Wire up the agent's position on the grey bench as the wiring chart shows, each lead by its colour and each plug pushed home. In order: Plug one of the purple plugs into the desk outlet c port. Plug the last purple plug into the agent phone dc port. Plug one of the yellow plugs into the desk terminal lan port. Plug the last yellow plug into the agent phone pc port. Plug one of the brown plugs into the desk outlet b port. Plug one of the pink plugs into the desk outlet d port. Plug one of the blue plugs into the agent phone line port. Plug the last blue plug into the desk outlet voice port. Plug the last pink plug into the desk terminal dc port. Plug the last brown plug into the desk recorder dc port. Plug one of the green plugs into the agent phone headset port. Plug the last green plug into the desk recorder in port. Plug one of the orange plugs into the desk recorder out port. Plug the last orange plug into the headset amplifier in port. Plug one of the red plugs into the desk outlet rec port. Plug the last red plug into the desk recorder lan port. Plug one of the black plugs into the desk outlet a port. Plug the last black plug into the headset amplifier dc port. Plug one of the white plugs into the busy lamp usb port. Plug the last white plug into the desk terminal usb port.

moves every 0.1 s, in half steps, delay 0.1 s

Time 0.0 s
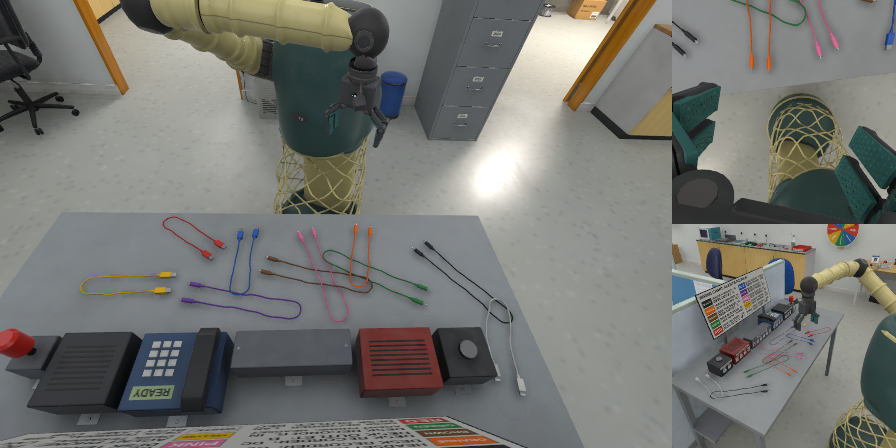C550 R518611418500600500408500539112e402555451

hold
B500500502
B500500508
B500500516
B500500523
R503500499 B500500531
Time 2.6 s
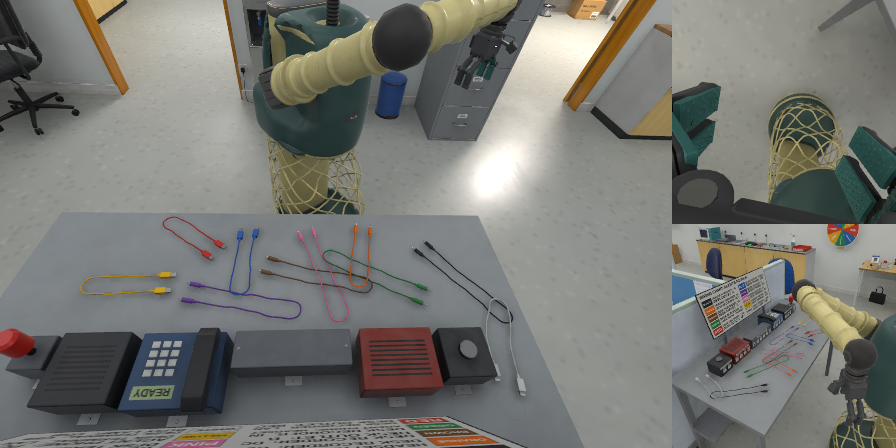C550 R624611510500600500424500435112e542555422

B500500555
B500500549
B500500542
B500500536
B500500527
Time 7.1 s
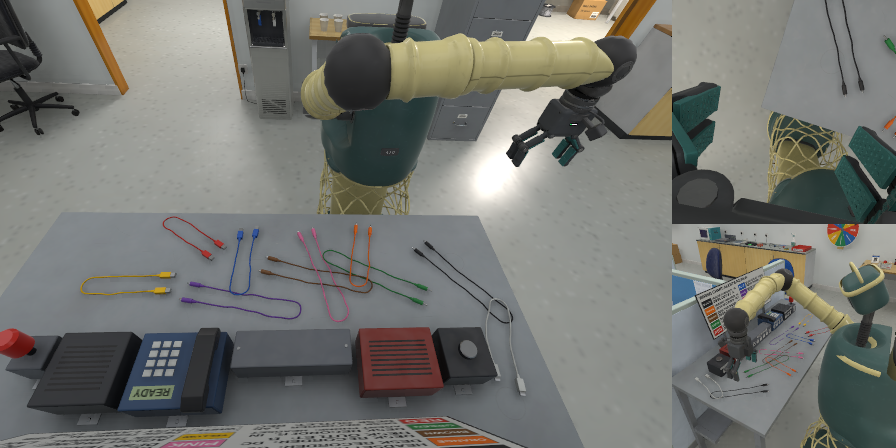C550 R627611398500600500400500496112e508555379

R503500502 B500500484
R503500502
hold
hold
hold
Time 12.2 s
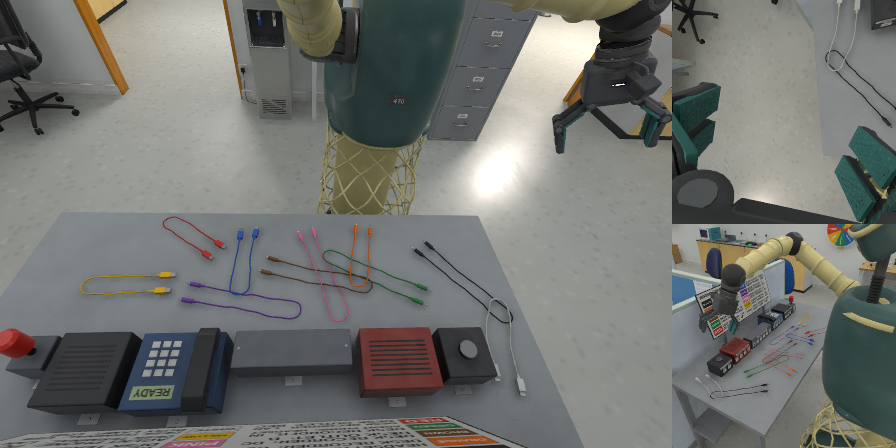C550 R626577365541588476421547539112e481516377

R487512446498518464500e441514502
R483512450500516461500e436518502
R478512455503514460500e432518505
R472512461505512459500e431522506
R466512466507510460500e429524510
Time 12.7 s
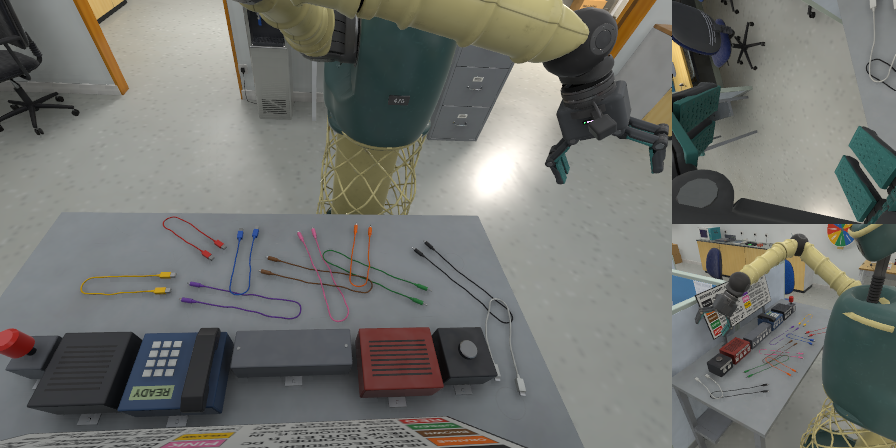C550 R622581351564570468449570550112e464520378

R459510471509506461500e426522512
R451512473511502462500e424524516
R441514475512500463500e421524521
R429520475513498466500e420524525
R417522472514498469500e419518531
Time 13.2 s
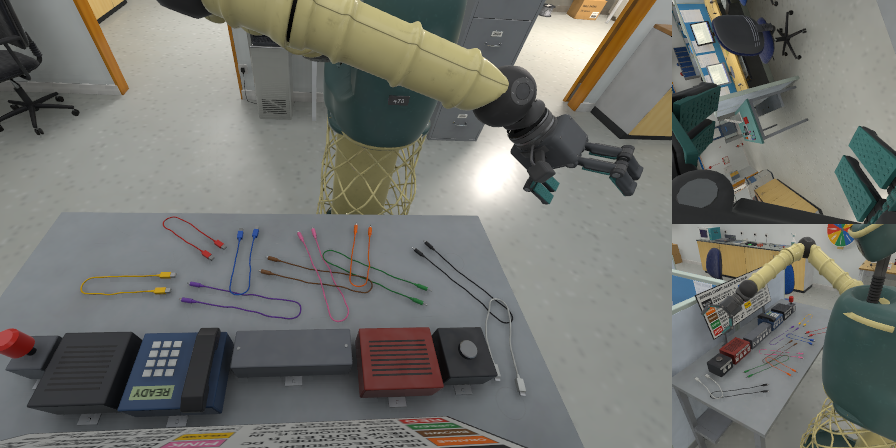C550 R608584343584547471478577560112e444527383

R404528470514496476500
R400536469514496485500
R399540467511498493500e446492538
R402544466511498502500e455488537
R401546468509500508500
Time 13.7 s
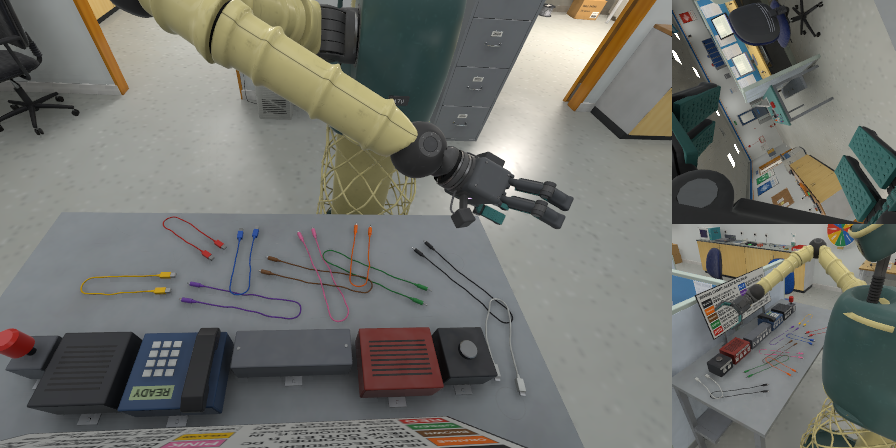C550 R582594335591535478488572568112e426528393

R396548467511502513500e472474537
R393550470512502516500e473474535
R388554474512502519500e477472535
R382554475514504520500e479472536
R379556480516506523500e480474535
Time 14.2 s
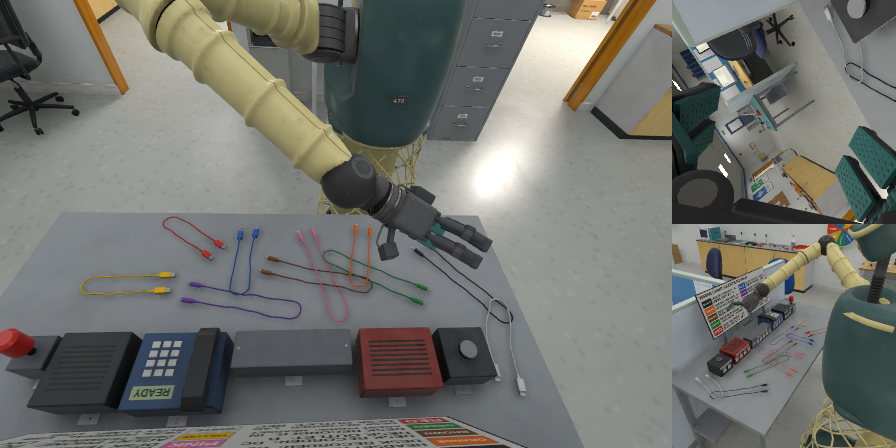C550 R552608327586548482481562576112e417523403

R374558486517508526500e480474535
R372556490517510526500e483474534
R367556494518512529500e483478534
R363554496520512530500e485480533
R363550501520514530500e486480531
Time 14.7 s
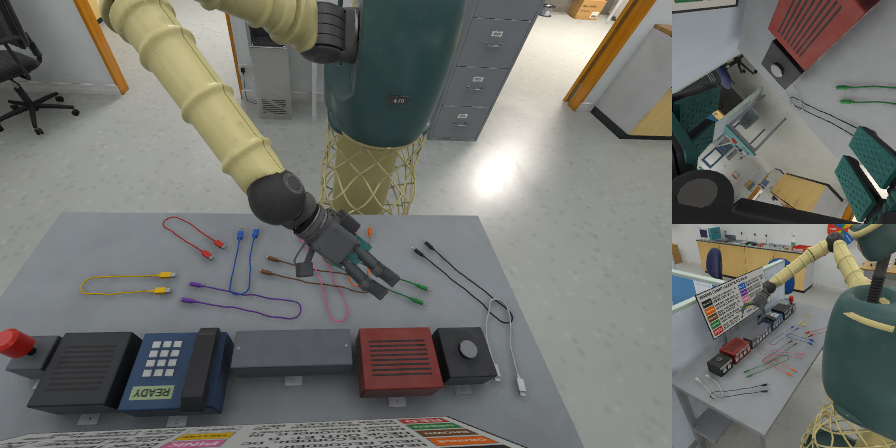C550 R516624325571569485476543587112e410519413

R363548505517514531500e487480530
R363546508516516532500e488482528
R366542512517518531500e489484526
R366538515517518531500e489484526
R371530515515518530500e490486524
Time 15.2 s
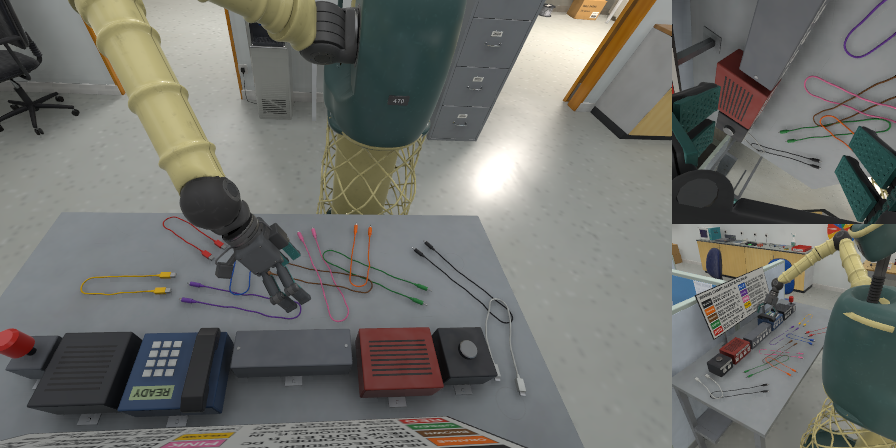C550 R478637328548587490481522596112e404517421

R376528518513518529500e493488524
R384524520512518528500e494488522
R389520519510518527500e494488518
R397514518508518526500e495488516
R407512520509516524500e496492514
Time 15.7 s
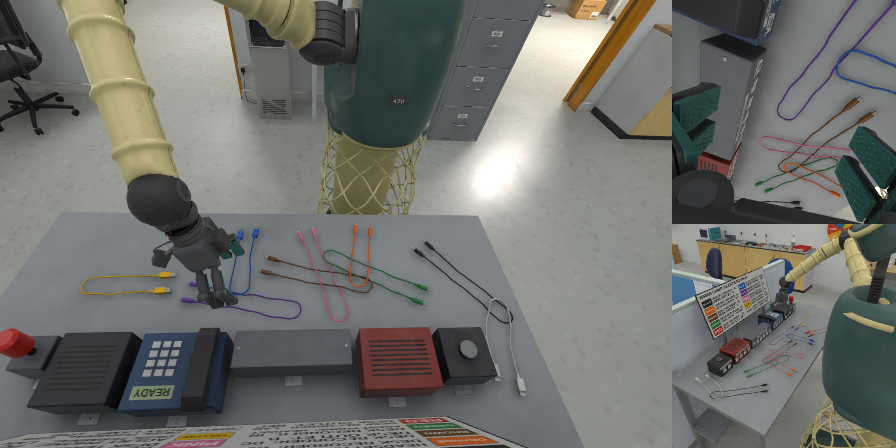C550 R445645334524597494494507600112e400516428

R415510518507514523500e497494512
R425506517505514519500e498492511
R435504515504512516500e498492511
R446502513503510515500e499494506
R456502509502508513500e500496504
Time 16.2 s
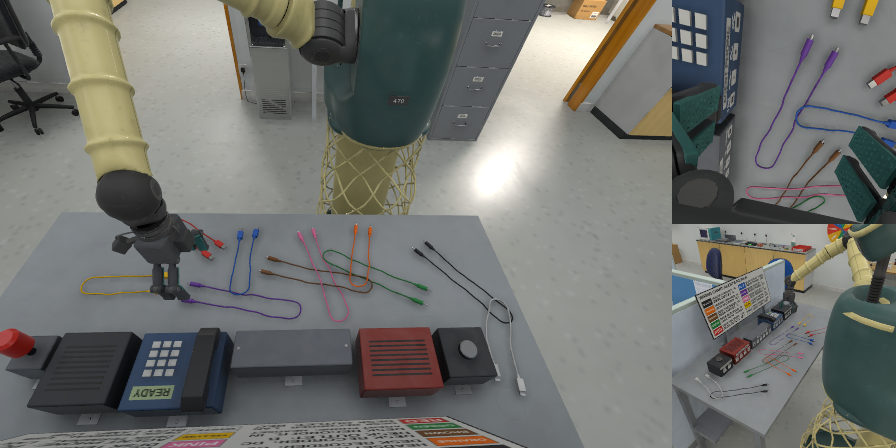C550 R423648339507600499507501600112e397516432

R465500508503506511500
R475500506502504508500e502498501
R489498503
R496498502
hold
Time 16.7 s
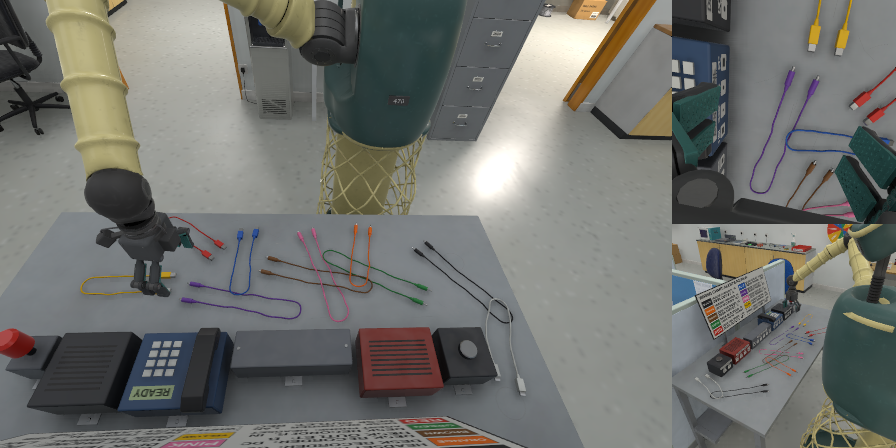C550 R416649341500600500511500599112e397516433

hold
hold
R502498501500502500500
R500502500500502500492
R501514498
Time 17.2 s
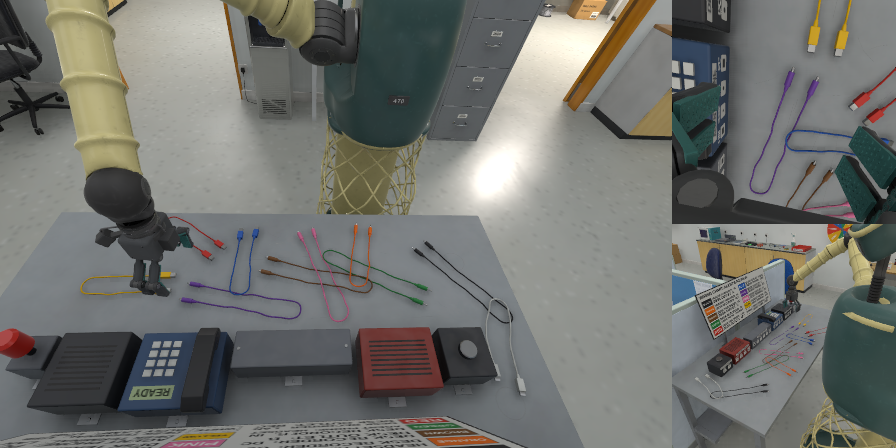C550 R415649341500600500512500599112e397515433

R501528498500500500476
R500544500e500520479
R499552502500502500479
R499556502e499528474
R497556501500502500481
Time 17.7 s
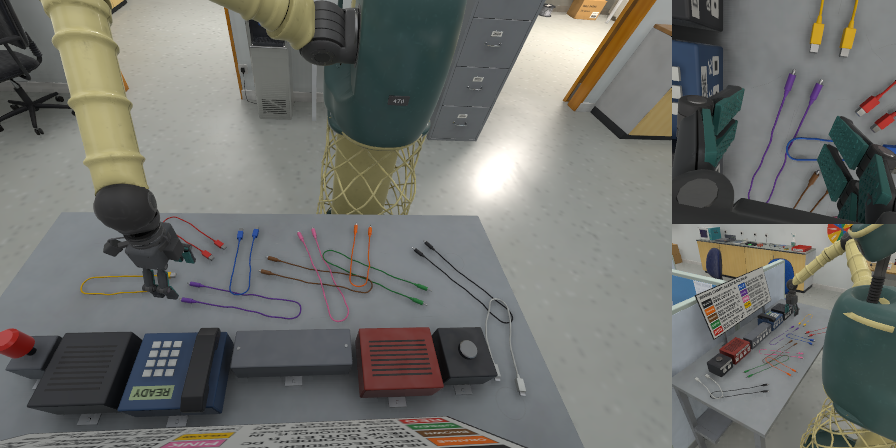C550 R415659341500600500513500599068e398521427

R498556503e501528475
R498556503499502502485
R498550503e500526479
R498542503498500499494
R498532503498500499500
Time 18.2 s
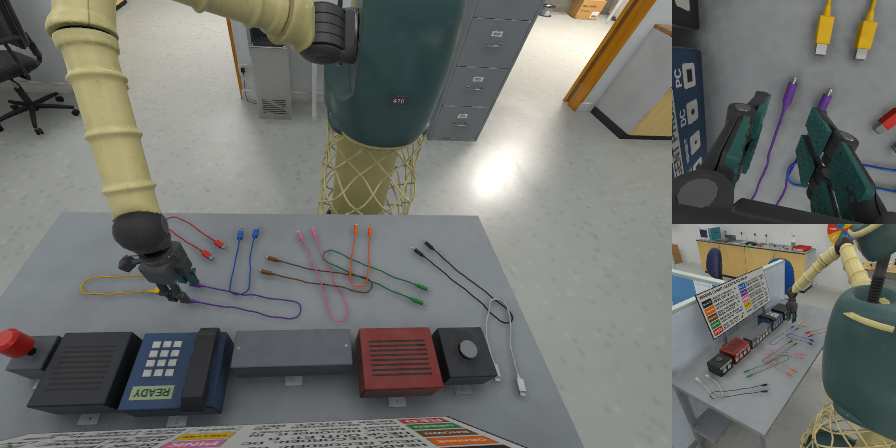C550 R414674341500600500514500599034e398529421

R500520500
R503508499
R502500501
hold
hold
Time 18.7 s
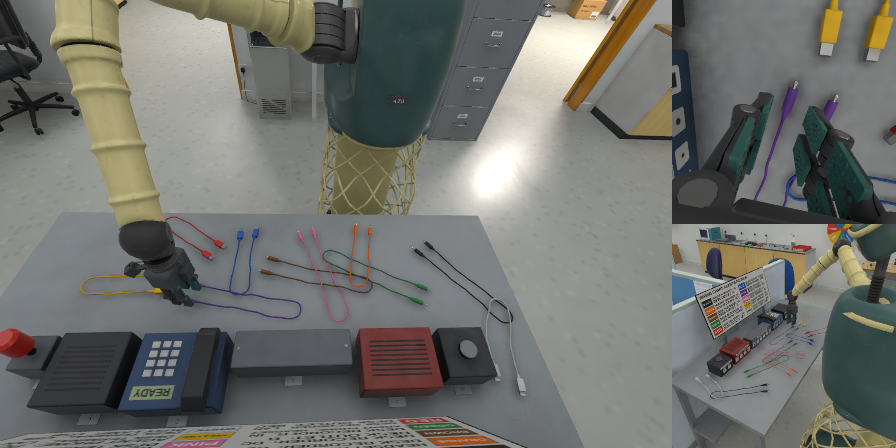C550 R414678342500600500514500599032e398530419

hold
hold
R503498499
hold
hold
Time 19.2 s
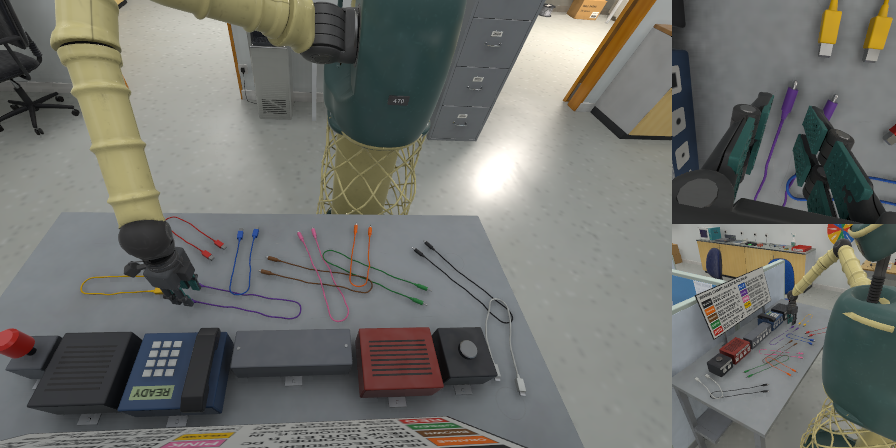C550 R414678342500600500514500599032e398530419

R506506501500502500500
R508514502
R511522502
R511526502500502500500
R506528501e505518484
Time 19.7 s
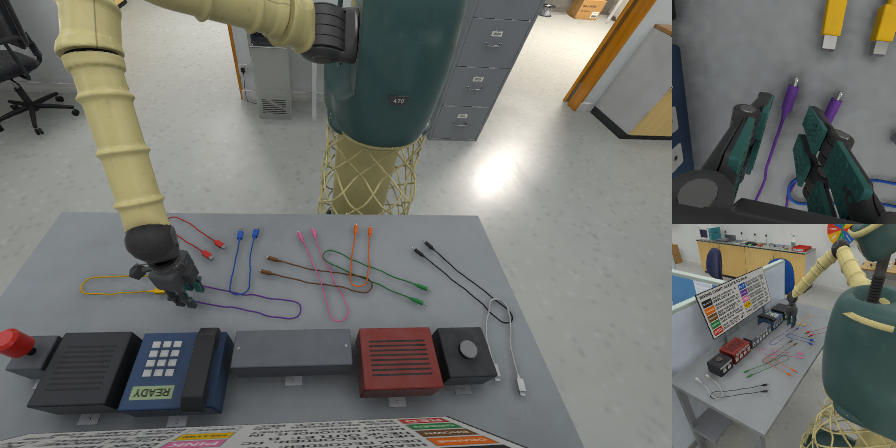C550 R416683342500600500515500599032e400531416

R503526502
R501522503
R502514501
R503506499
R502502501
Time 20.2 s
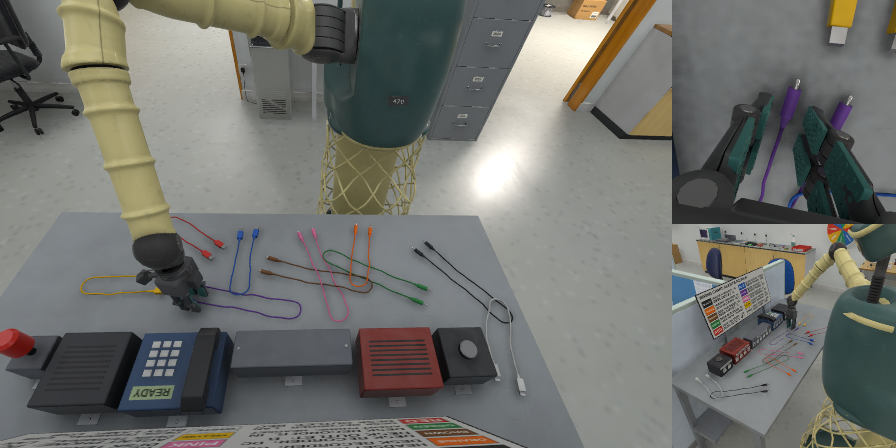C550 R416688342500600500516500599032e401535413

hold
R502500501500500500468
hold
R502498501
hold
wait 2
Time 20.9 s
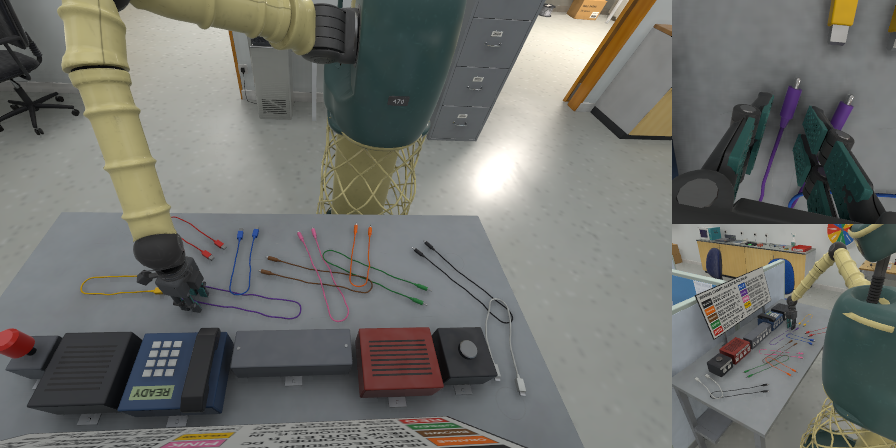C550 R416688342500600500516500599018e401535413

hold
hold
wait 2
R504482500502498501500e498492508
R511464502502494501500
R521448500500486500500
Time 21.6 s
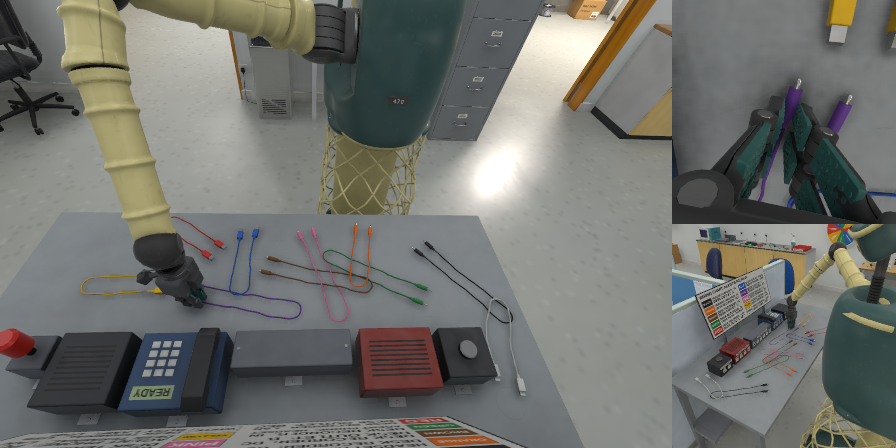C550 R417686342500600500514500599011e400533415

R532444498499478502500e501468519
R542460499500470500500
R545484503502464501500
R545496503500464500500
R546496501500464500500
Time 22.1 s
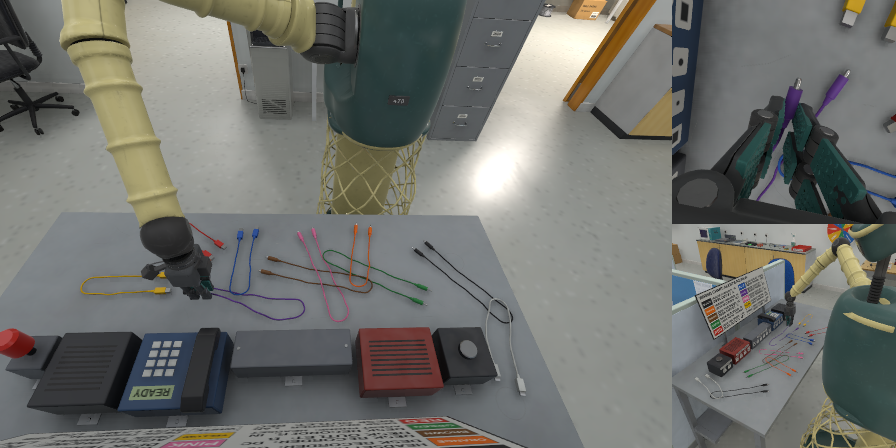C550 R426677342499600500488500599011e402527416

R547492502501464498500e504502493
R547492502501464498500
R546492501500462500500e505500491
R547494499500462500500
R547494499500464500500
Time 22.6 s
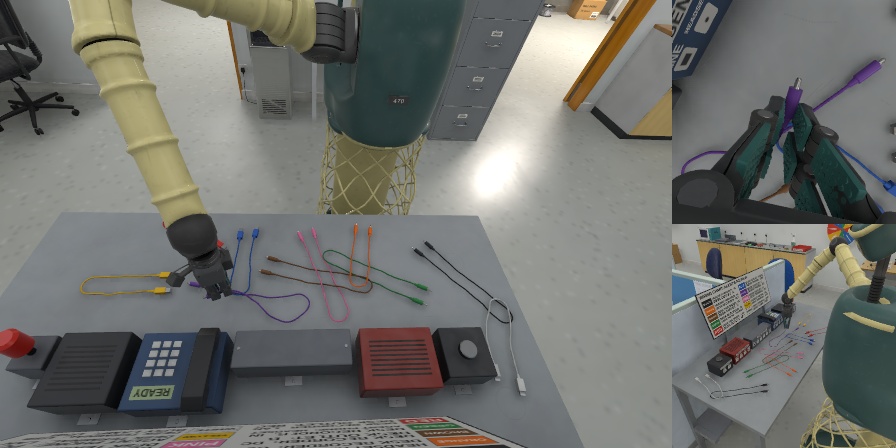C550 R439675343499600500455499589011e404527413

R547496499500464500500e511502490
R547498499501464498500
R545502498501464498500
R547502495498462499500
R548504493500462500500e516506477
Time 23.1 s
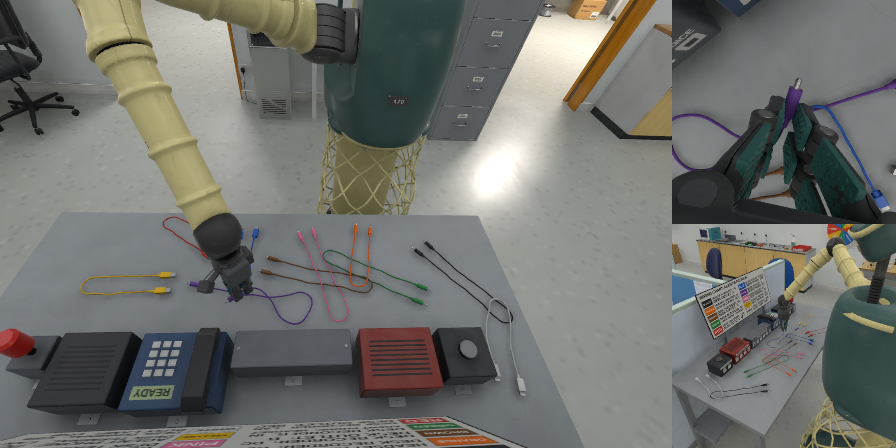C550 R451675342500600500427500569011e408527409

R549506492500464500500
R547508491500464500500
R546510490500464500500e517516475
R544510489498464499500
R547510488499464497500
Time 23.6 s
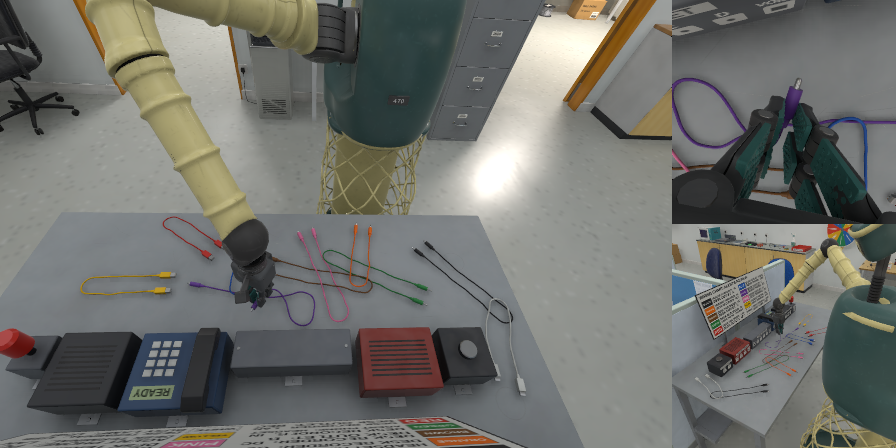C550 R464677340499600500408499540011e414531401

R549510487501462498500
R548510489500462500500
R544512489498466499500e521516475
R538514483498470499500
R529516475500476500500
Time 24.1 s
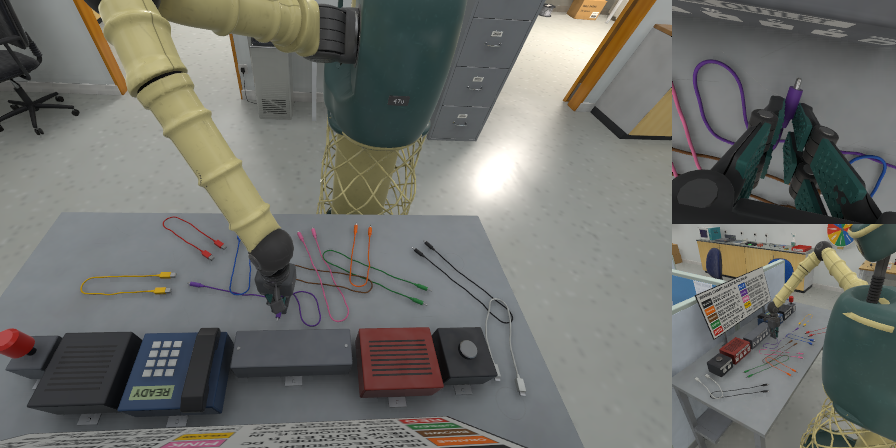C550 R476681336500600500400500506011e421535394

R515510467500486500500e512522479
R504506470
R498502483
R500500496
R501498498
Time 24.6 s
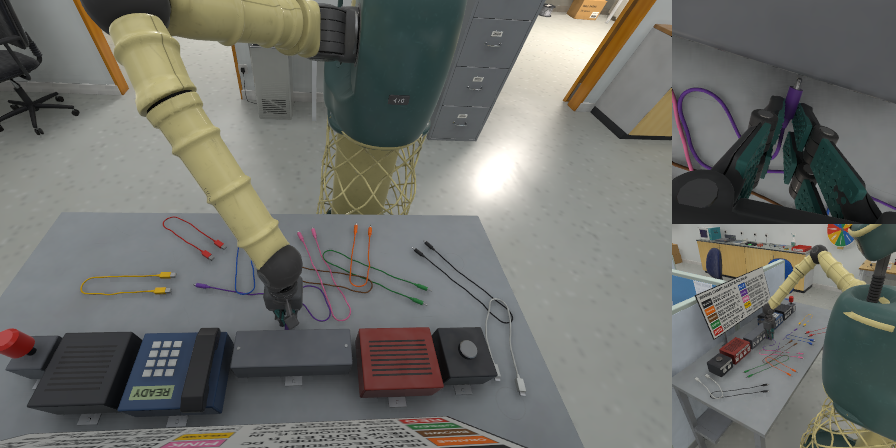C550 R478683330500600500400500497011e423538391

hold
hold
hold
R499498502
hold
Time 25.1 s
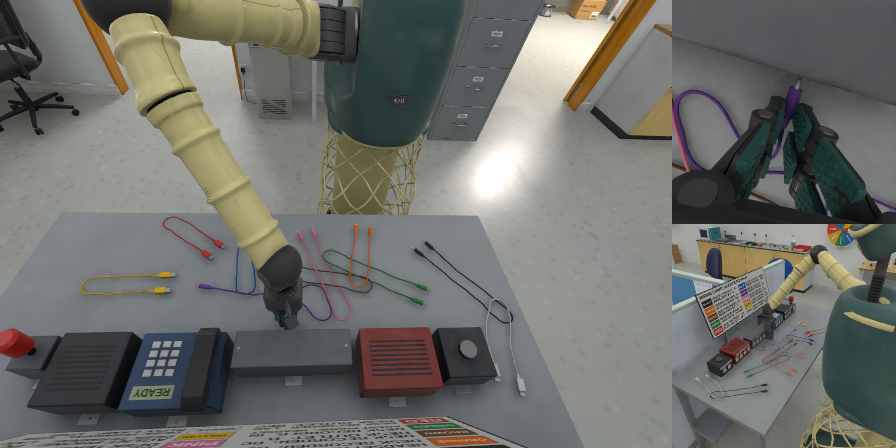C550 R479683329500600500400500498011e423538391

hold
hold
R501500498
R500500496
R501500494
R502500492
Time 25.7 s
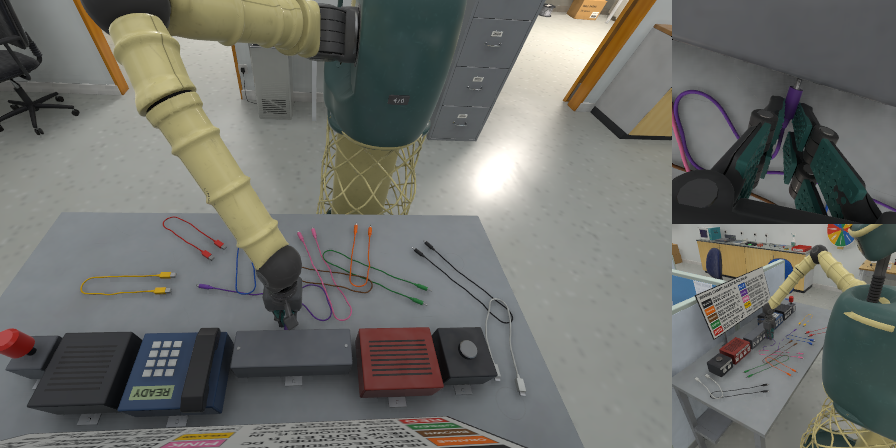C550 R478683329500600500400500498011e423538390

hold
hold
hold
hold
R503498499
hold
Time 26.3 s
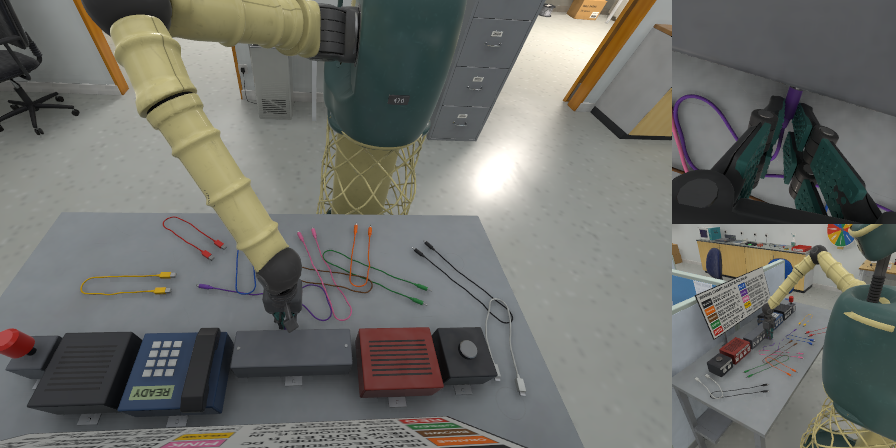C550 R479683328500600500400500498011e423538390

R501500498
R500500496
R500500493
R500500488
R500500484497500501500
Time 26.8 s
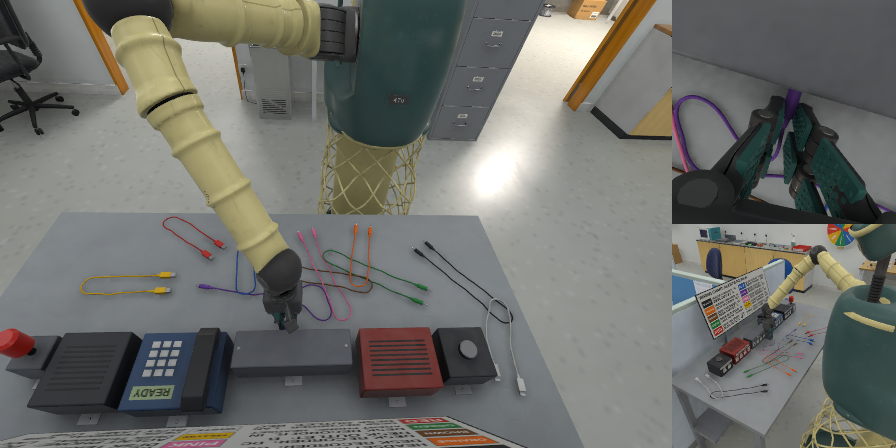C550 R479683328500600501400500497011e423539390

R501500482
R502500480
R504498481
R504498481
hold
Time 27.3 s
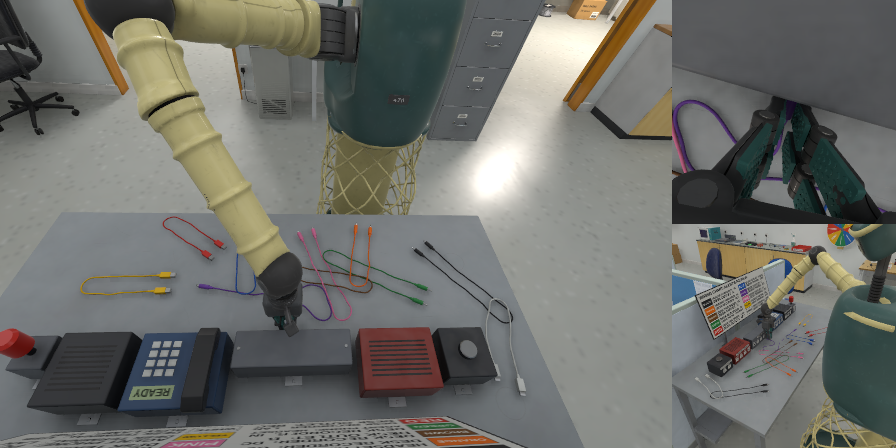C550 R479683325500600500400500498000e425539389

hold
Re494506503
R498498503
hold
hold
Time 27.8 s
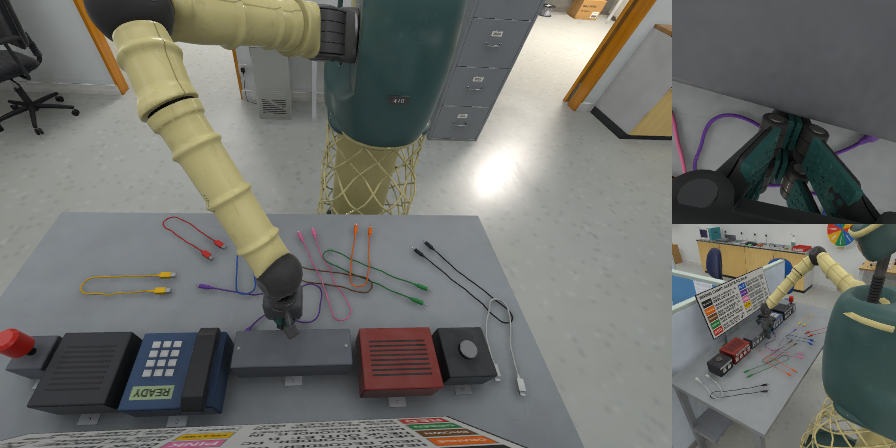C550 R479683324500600500400500497000e424540389

hold
hold
R494498506500504500514
R485498510500510500517
R476496514500518500500
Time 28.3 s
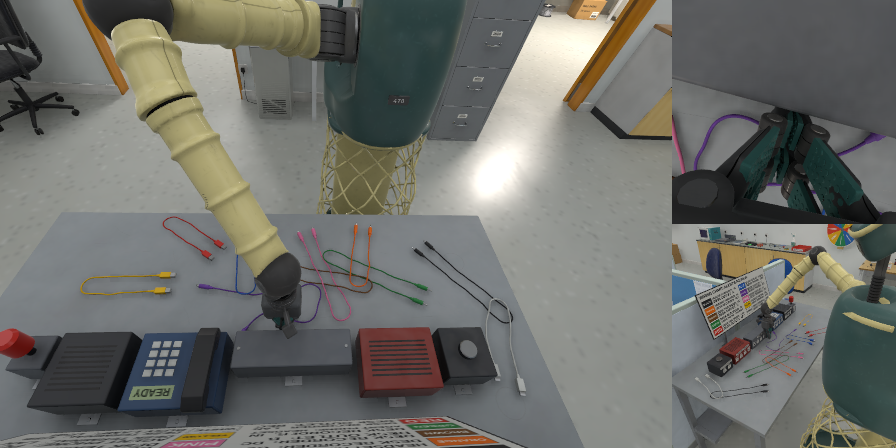C550 R477683325500600500400500501018e423539390

R471494518500522500504
R469494514500524500500
R468498507502524501500
R468502502502524501500e484504512
R469504498500524500500
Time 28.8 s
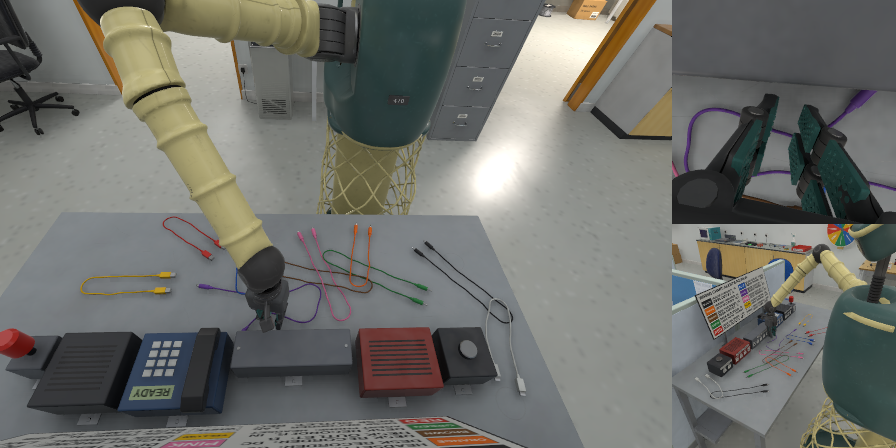C550 R468682328500600500403500523023e418537394

R468502495500524500500
R468500495500524500500
R470500496500524500500
R471502497500524500500
R471502497500522500500
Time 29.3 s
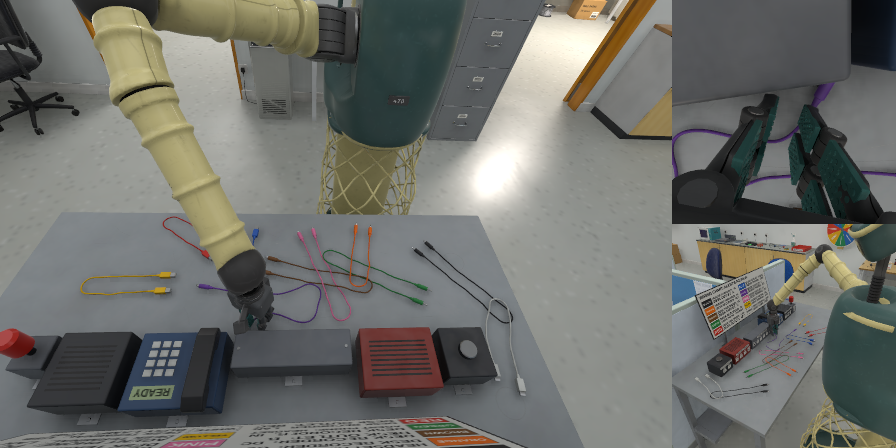C550 R460683327500600500411500545023e416538396

R474500497500520500500
R480500498500516500500e492504507
R488500500500510500500
R495500501499506502500
hold
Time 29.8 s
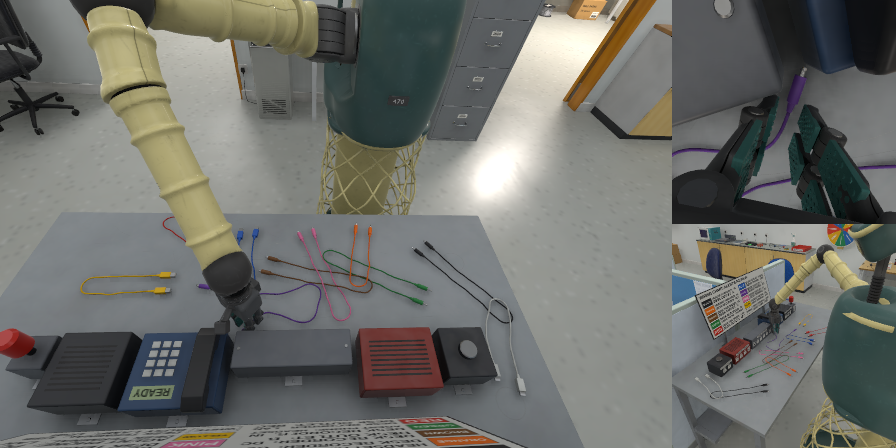C550 R455683326500600500417500556023e414538398

hold
hold
hold
R500506500
R499512502
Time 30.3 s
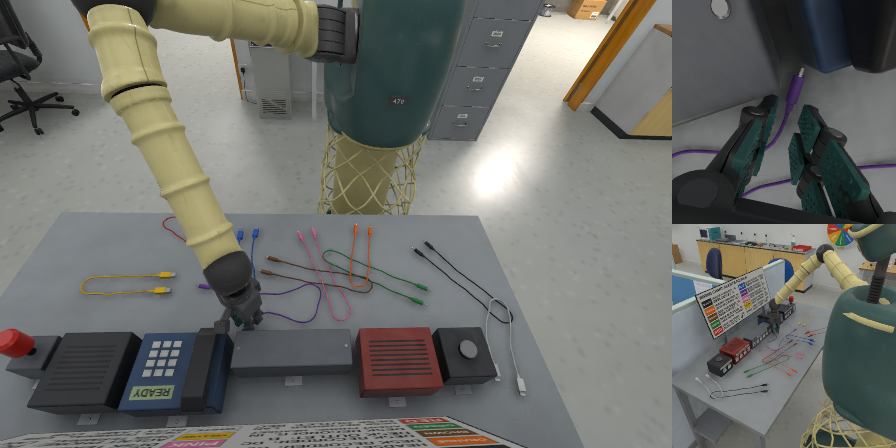C550 R455684326500600500417500556023e414538397

R498520503501498498500
R499524502
R499520502500500500500
R501512503e500510496
R502506501
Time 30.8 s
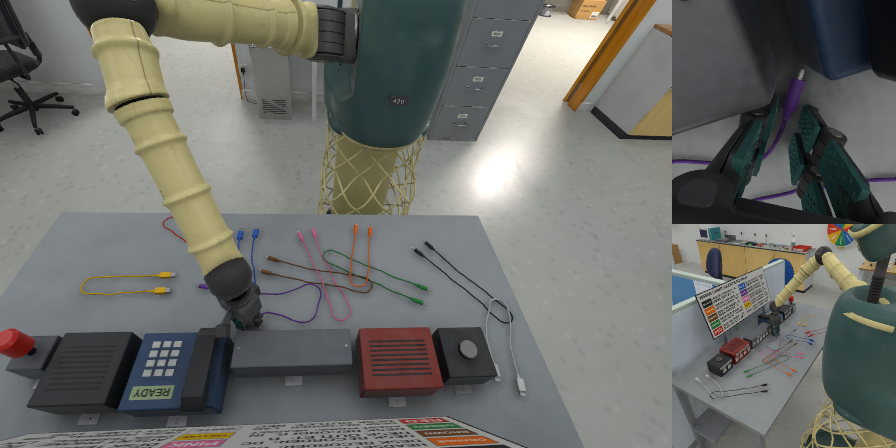C550 R454689327500600500417500555023e415541396

hold
hold
R502500501500500500490
R502500501500500500490
R500500500500500500490
hold
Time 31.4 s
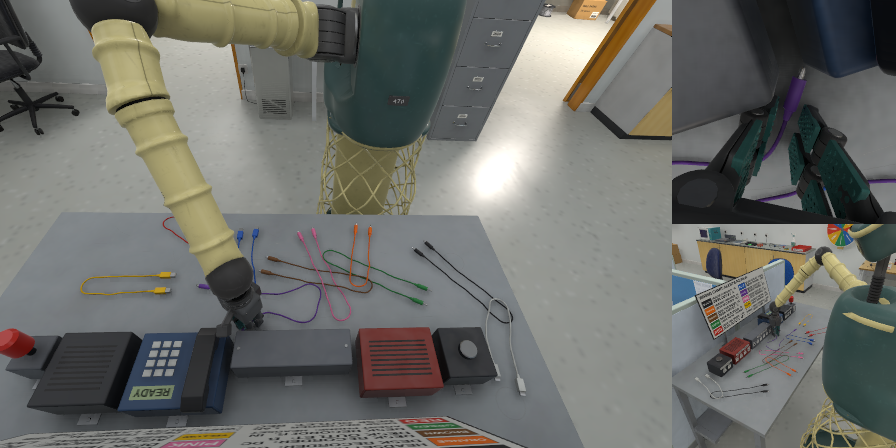C550 R454689327500600500417500555023e415541396

hold
R502500501500500500486
hold
hold
hold
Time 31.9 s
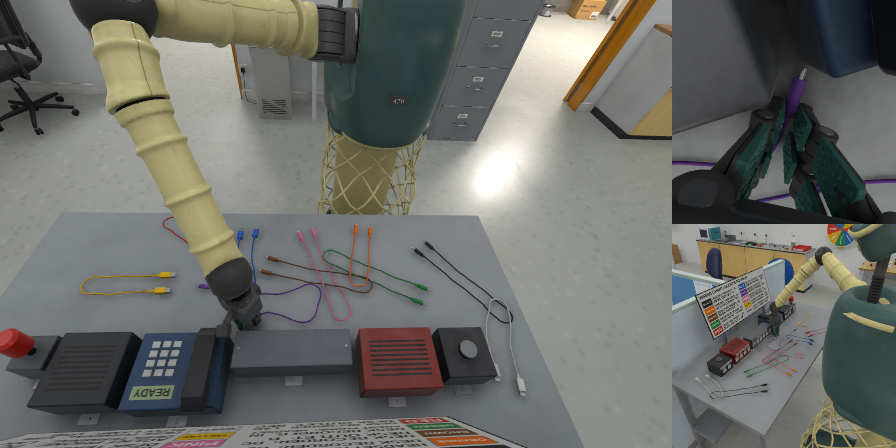C550 R454689327500600500417500555011e415541396

hold
R502500504500496500500
R502500508500494500500
R505500515500490500500
R508500521500488500500
R509500519502488501500
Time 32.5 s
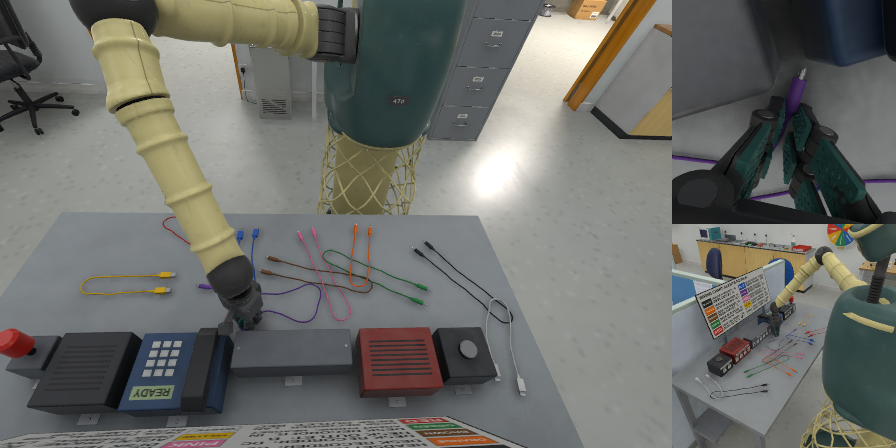C550 R455689329500600500414500550011e414540397

R509500517502488501500
R507498511500492500500
R506498510500494500500
hold
hold
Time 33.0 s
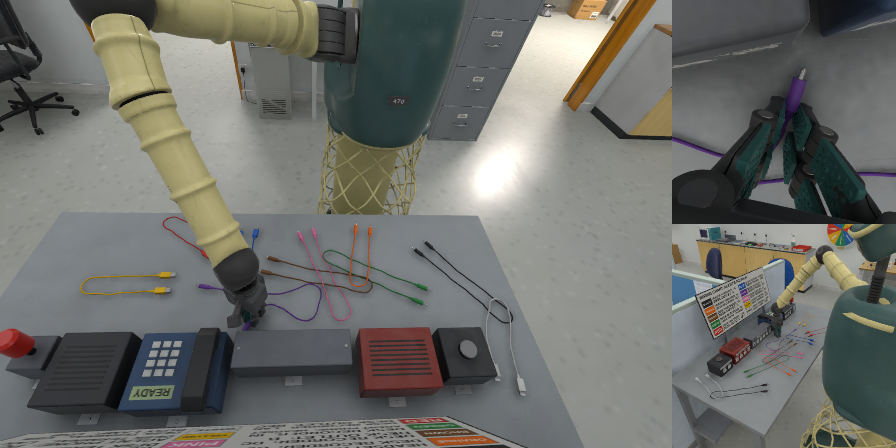C550 R457689333500600500410500543011e414539397

hold
hold
R500498500500500500515
R502498501500500500508
Re494504503
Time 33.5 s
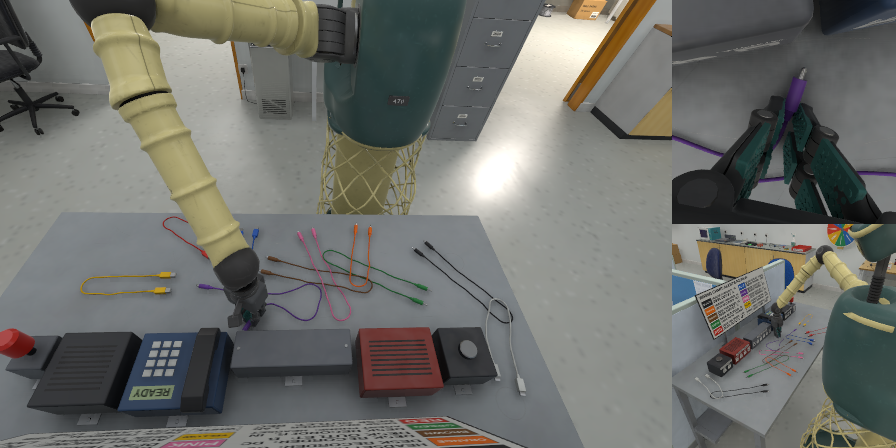C550 R457689333500600500410500543027e414539397

hold
R500500500
hold
hold
R499500497
R499500495
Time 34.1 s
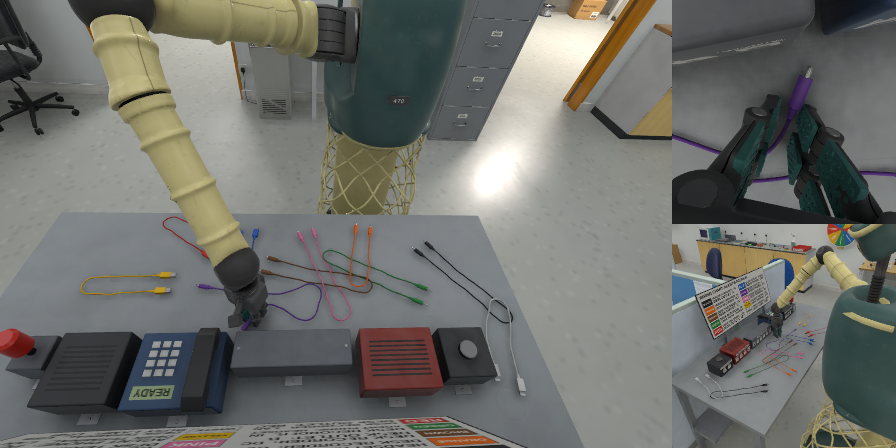C550 R457689333500600500410500543019e413540397

R496500491
R495498488
R495498488
R496498491
R497500494
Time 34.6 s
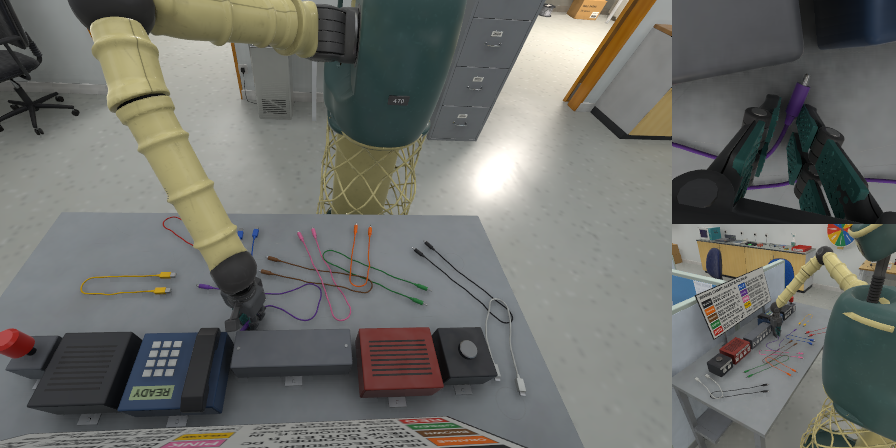C550 R455689330500600500410500543019e413541397

hold
R499500497
hold
hold
hold
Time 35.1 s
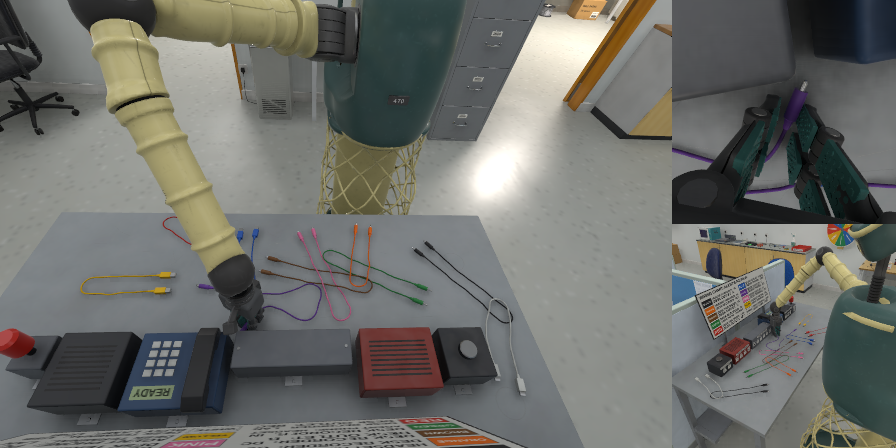C550 R455689329500600500410500543019e413541397

hold
R500500500
R498500496
hold
R498502496
R499500497
R501502498500500500481
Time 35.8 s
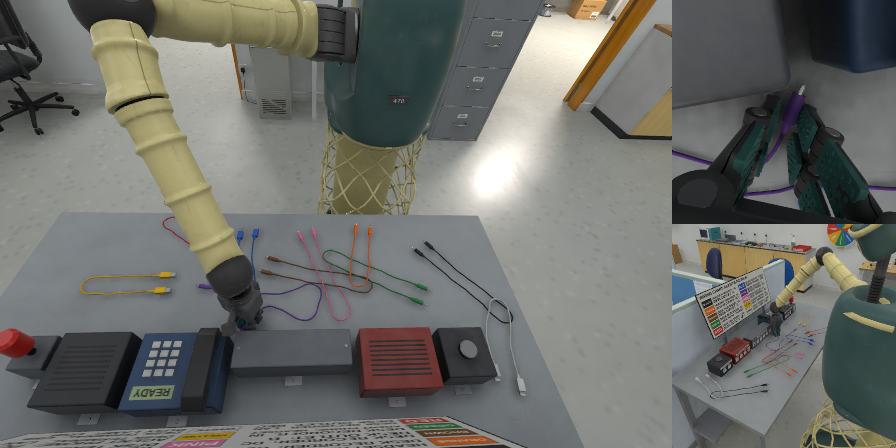C550 R454689328500600500410500543019e413542397

hold
hold
hold
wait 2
R501490505500496500500
R506480510500490500500
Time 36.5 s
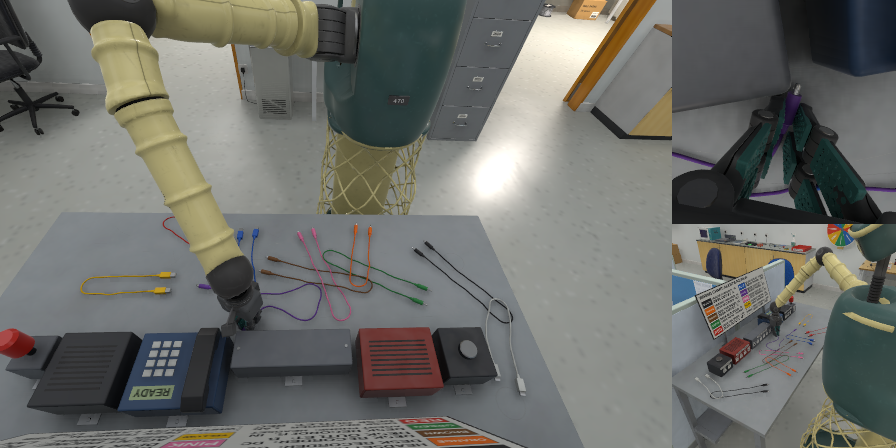C550 R454689328500600500409500542011e413541397

R518474513500482500500
R531476511500476500500e500488504
R544484507500476500500
R551492504500476500500
R554496503500474500500e522498483
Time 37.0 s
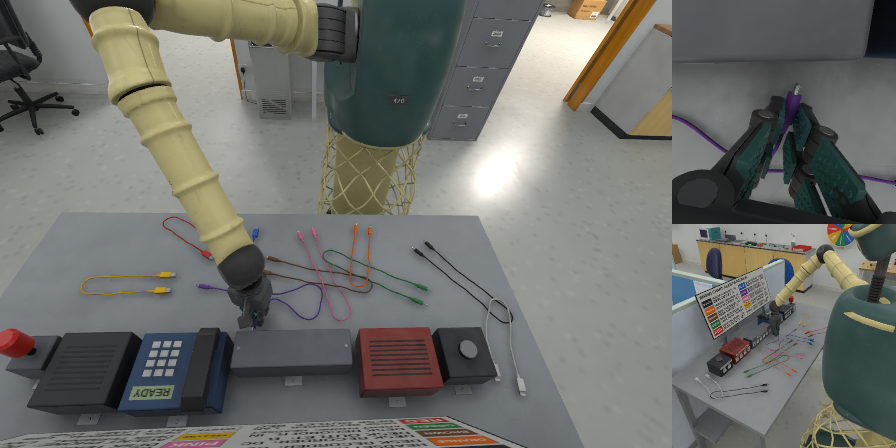C550 R463684331500600500403500523011e415537396

R554496503500474500500
R554496503500476500500
R553496501501476498500e523502481
R543498493501480498500
R531498483500486500500e515510486
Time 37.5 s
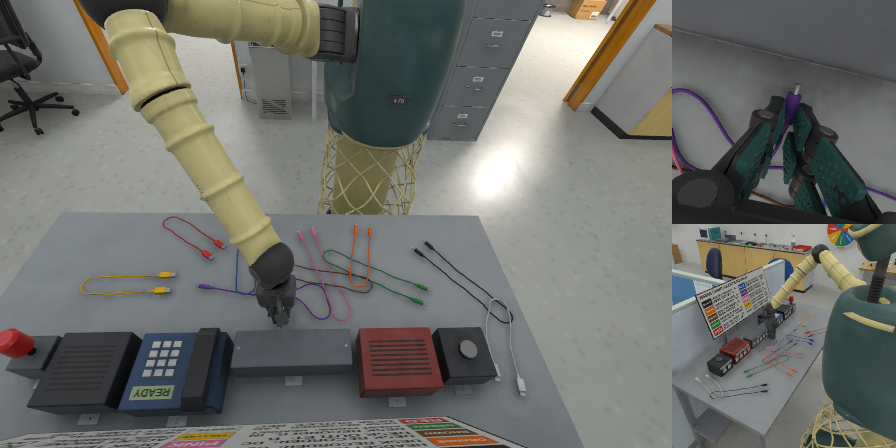C550 R477683331500600500400500500011e422537392

R518498478
R506498478
R501498487
R502500497
R503500499
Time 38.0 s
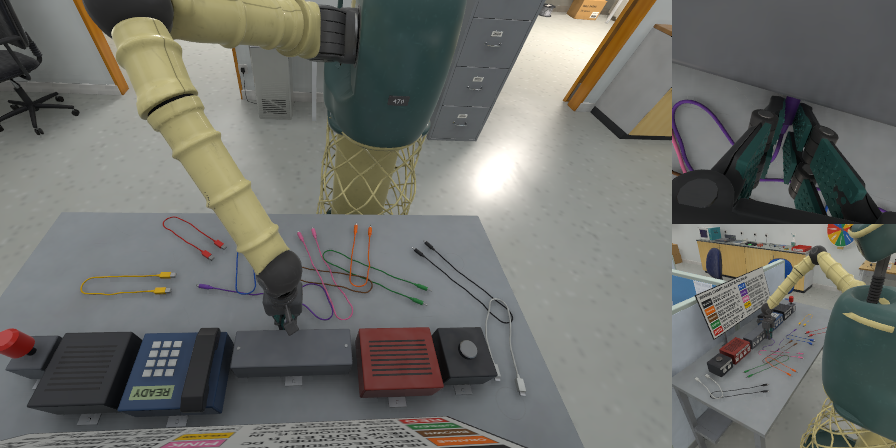C550 R479683327500600500400500498011e424539390

hold
hold
R503500499500498500500
R501502498
hold
R501502498
R500502496
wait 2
